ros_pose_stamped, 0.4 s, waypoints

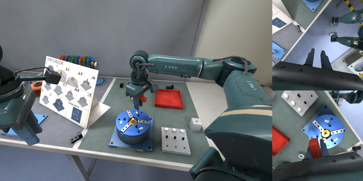R 432 -318 148, 1 1 -100, -24 97 1, 17. L 399 31 260, 0 0 -100, -96 27 0, 22. Base. Head -37 34. Camera 100 -53 519, 66 -50 -57, -60 -80 0
right_pose: {position: {x: 0.4318, y: -0.3178, z: 0.1475}, orientation: {x: -0.123, y: 0.992, z: 0.003, w: 0.003}}
right_gripper: {position: 0.0174}
left_pose: {position: {x: 0.3992, y: 0.0306, z: 0.2595}, orientation: {x: -0.606, y: 0.796, z: -0.001, w: 0.001}}
left_gripper: {position: 0.0219}
base: {forward: 0.0000, left: 0.0000, turn_left: 0.000}
head: {pan: -0.648, tilt: 0.602}

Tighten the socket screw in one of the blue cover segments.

right_pose: {position: {x: 0.4317, y: -0.3179, z: 0.1466}, orientation: {x: 0.270, y: 0.963, z: 0.001, w: 0.005}}
right_gripper: {position: 0.0005}
left_pose: {position: {x: 0.3996, y: 0.0303, z: 0.2593}, orientation: {x: -0.605, y: 0.796, z: 0.002, w: 0.005}}
base: {forward: -0.0003, left: 0.0001, turn_left: -0.001}
head: {pan: -0.640, tilt: 0.602}
